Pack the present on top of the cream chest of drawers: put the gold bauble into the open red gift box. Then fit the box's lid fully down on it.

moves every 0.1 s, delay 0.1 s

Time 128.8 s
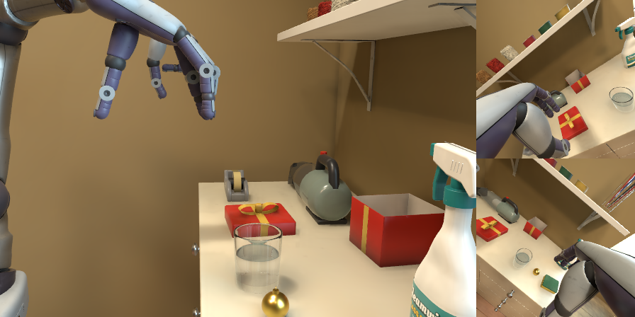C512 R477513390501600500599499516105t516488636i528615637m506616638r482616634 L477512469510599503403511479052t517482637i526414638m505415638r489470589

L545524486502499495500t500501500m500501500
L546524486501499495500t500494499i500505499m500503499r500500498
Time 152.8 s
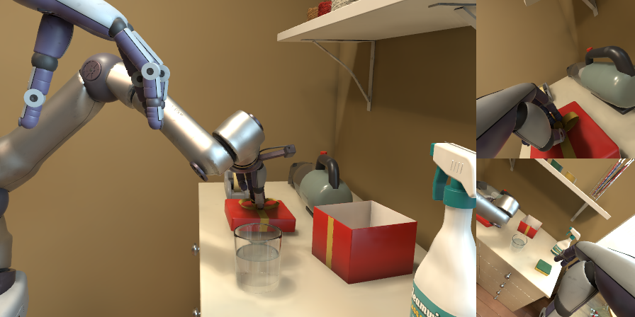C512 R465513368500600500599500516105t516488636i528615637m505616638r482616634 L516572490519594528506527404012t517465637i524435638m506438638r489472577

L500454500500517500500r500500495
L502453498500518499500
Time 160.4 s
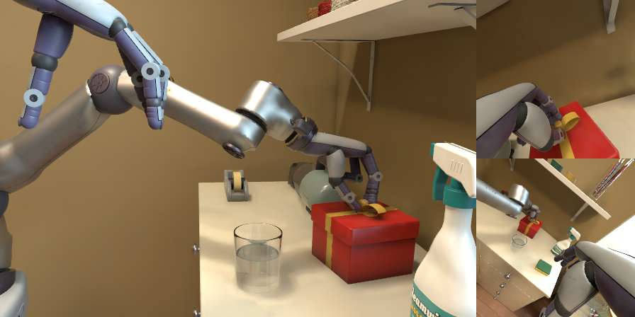C512 R465513368500600500599500516105t516488636i528615637m506616638r482616634 L559559442533592481409526468013t517465636i524435637m505437638r489472570

Lt500502500i500498500m500498500
L500499500t500503500i500497500m500497500
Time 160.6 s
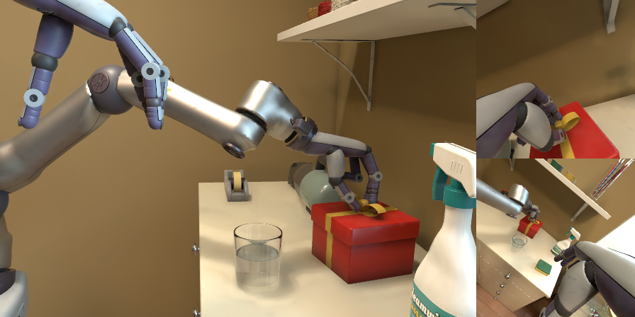C512 R465513368500600500599500516105t516488636i528615637m506616638r482616634 L559559442533592481409526468015t517466637i524434638m505436638r489472570

L500496500t500508500i501493500m500491500r500500505
L501487500t500511500i501491500m500488499r500499510
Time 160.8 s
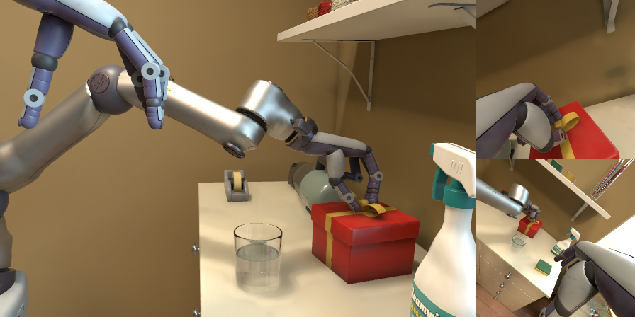C512 R465513368500600500599500516105t516488636i528615637m506616638r482616634 L559559442533592481409526469017t517467636i524432638m505435638r489472570

L498481501500501500500t500506500r500499512
L490481504501504501500t500501500r500498510
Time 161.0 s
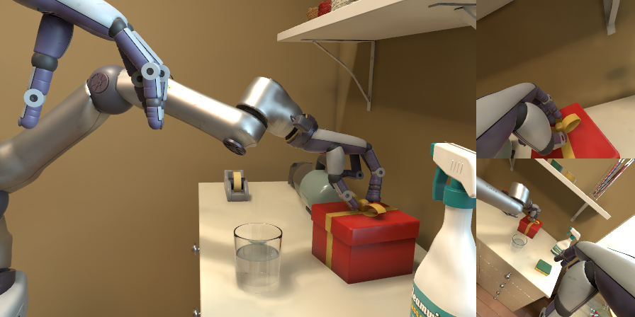C512 R465513368500600500599500516105t516488636i528615637m506616638r482616634 L560556442533592481409526468029t517473637i524427638m506428638r489472575

L481484509503508501500m500499500r500498508
L473494513505512502500r500498506
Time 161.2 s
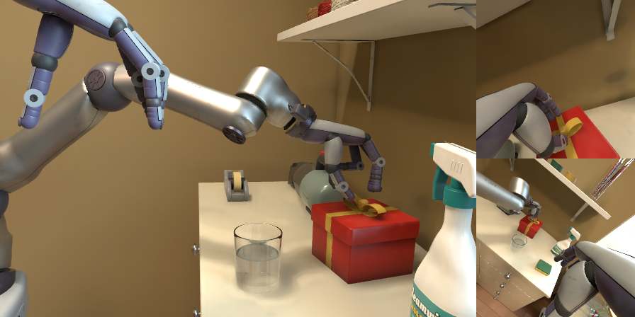C512 R465513368500600500599500516105t516488636i528615637m505616638r482616634 L558552443532593481408526471036t517475637i525424638m505423637r489471582

L468502516506514503500
L466505516506515504500
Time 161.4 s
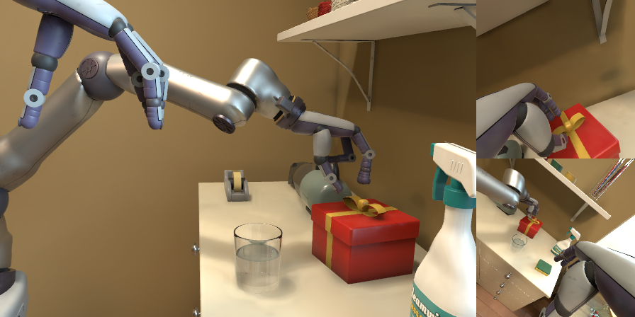C512 R465513368500600500599500516105t516488636i528615637m506616638r482616634 L552550446530594482406526480035t517474637i525423638m506423638r489470586

L466505516506515504500
L466505515506516504500
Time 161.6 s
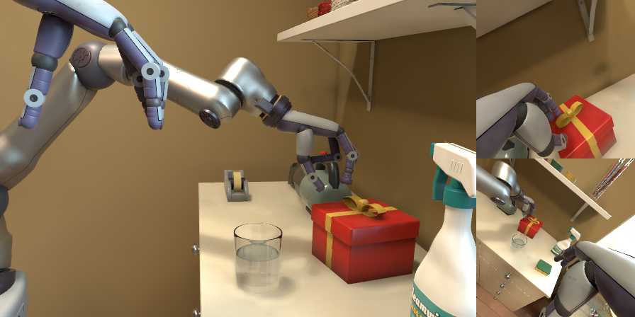C512 R465513368500600500599500516105t516488636i528615637m505616638r482616634 L545551449526595483403525492034t517474637i525423638m506423638r489469588

L468506514506515504500
L472510513506515504500
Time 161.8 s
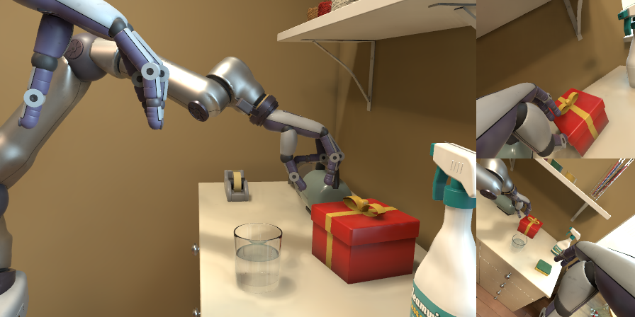C512 R465513368500600500599500516105t516488636i528615637m506616638r482616634 L537552453522596485403523505034t517474637i525423638m505423638r489469588

L478513510506515504500
L485516505505514504500
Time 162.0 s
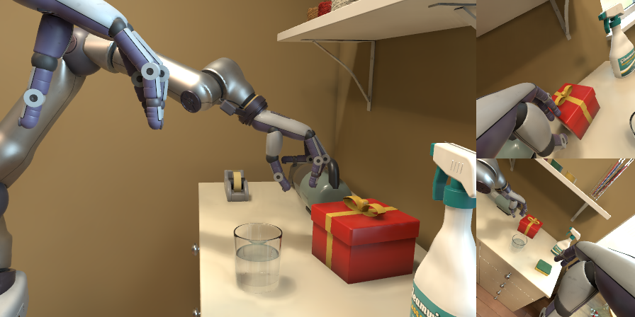C512 R465513368500600500599500516105t516488636i528615637m506616638r482616634 L531554456518598487403520516034t517474637i525423638m505423638r489469588

L491518502505513504500
L498520500505512503500
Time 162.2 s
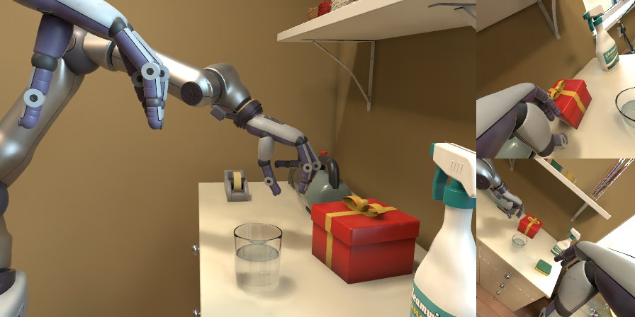C512 R465513368500600500599500516105t516488636i528615637m506616638r482616634 L527558458514598490405517527034t517474637i525423638m506423638r489469588

L502519499504511502500
L503516499503509502500
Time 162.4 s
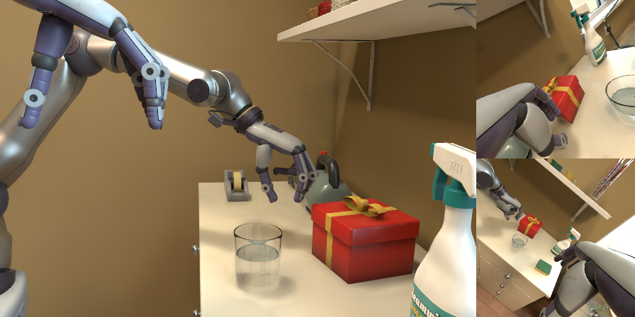C512 R465513368500600500599500516105t516488636i528615637m505616638r482616634 L527562458512599492408514537034t517474637i525423638m506423638r489469588

L503511498502506502500
L502506499
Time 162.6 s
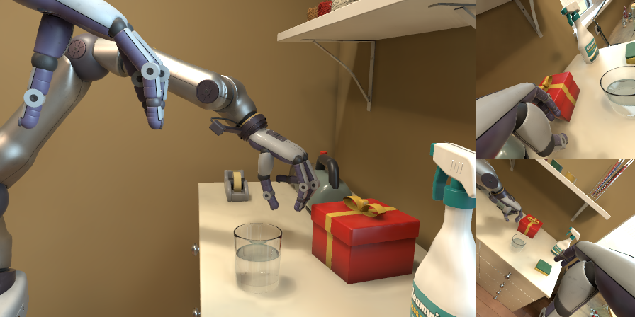C512 R465513368500600500599500516105t516488636i528615637m505616638r482616634 L527566458510599494411512543034t517474637i525423638m506423638r489469588

L501502500
hold
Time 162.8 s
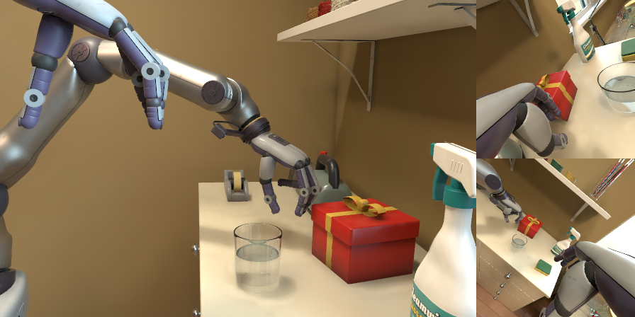C512 R465513368500600500599500516105t516488636i528615637m506616638r482616634 L528567457509599494411510545034t517474637i525423638m505423638r489469588

hold
L505499498501500499500
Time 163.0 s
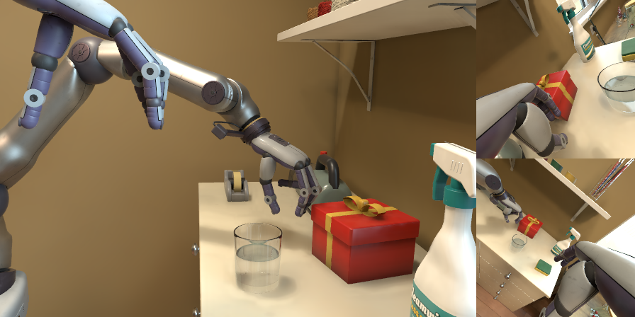C512 R465513368500600500599500516105t516488636i528615637m506616638r482616634 L528567457509599494411510545034t517474637i525423638m505423638r489469588

L511498496
L516499495501501500500
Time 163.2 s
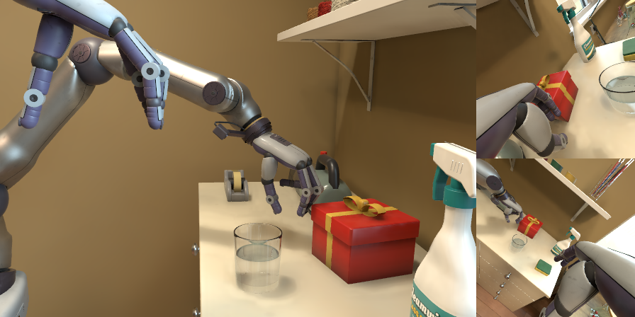C512 R465513368500600500599500516105t516488636i528615637m505616638r482616634 L529567457510599495412511545034t517474637i525423638m505423638r489469588

L519499494
L522500491500501500500
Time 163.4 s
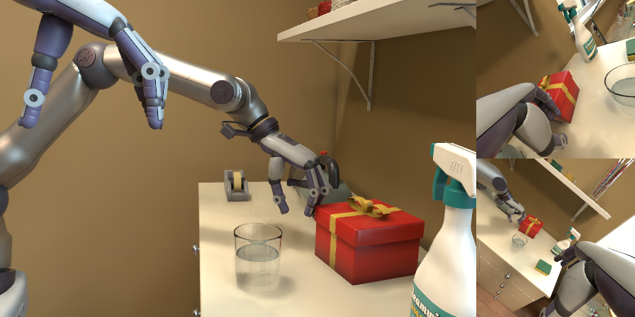C512 R465513368500600500599500516105t516488636i528615637m505616638r482616634 L533567456509599496412510546034t517474637i525424638m505423638r489469588

L525500490500502500500
L526500490500502500500
